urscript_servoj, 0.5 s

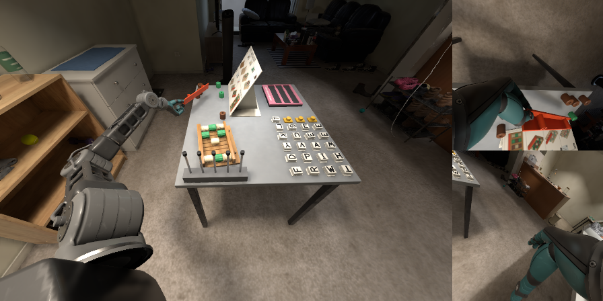R joints 22 114 -15 133 88 -52 43, 433 -365 162, 0 0 -100, 100 0 0, 96, tips 15 -12 123, 21 106 124, 4 106 125, -13 107 122. L joints 132 127 -111 82 84 -50 156, 333 871 88, 92 40 0, 0 0 100, 0, tips 15 -40 124, 17 -53 125, 6 -45 63, -11 -44 55. Torso joints 225. Base. Head 63 49. Camera 195 70 557, 30 59 -75, 89 -45 0
servoj([0.3865, 1.9935, -0.2549, 2.3129, 1.5392, -0.9084, 0.7535]) # right
rq_move(0) # right
set_thumb([0.015, -0.012, 0.123]) # right
set_index([0.021, 0.106, 0.124]) # right
set_middle([0.004, 0.106, 0.125]) # right
set_ring([-0.013, 0.107, 0.122]) # right
servoj([2.3060, 2.2092, -1.9443, 1.4298, 1.4644, -0.8778, 2.7142]) # left
rq_move(255) # left
set_thumb([0.015, -0.040, 0.124]) # left
set_index([0.017, -0.053, 0.125]) # left
set_middle([0.006, -0.045, 0.063]) # left
set_ring([-0.011, -0.044, 0.055]) # left
set_torso([0.225])
set_base([0.000, 0.000, 0.0000])
set_head([1.1002, 0.8504])

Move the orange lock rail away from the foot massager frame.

servoj([2.2816, 2.1603, -1.8737, 1.3636, 1.5097, -0.9918, 2.7514]) # left
set_thumb([0.020, -0.075, 0.104]) # left
set_index([0.023, -0.021, 0.104]) # left
set_middle([0.006, -0.044, 0.063]) # left
set_ring([-0.010, -0.043, 0.056]) # left
set_base([0.000, 0.000, -0.0002])
set_head([1.0981, 0.8505])
